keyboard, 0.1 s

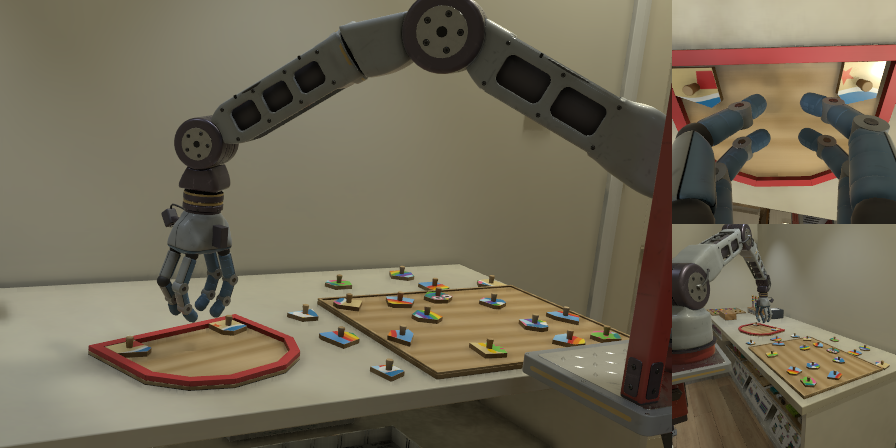R -174 413 1302, 0 100 0, 67 0 74, 29, tips 18 -22 146, 18 22 147, -18 21 147, -18 -21 147. Camera 478, 2 20 98, 100 -9 0

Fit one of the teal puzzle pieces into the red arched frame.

> d20 r1 w20
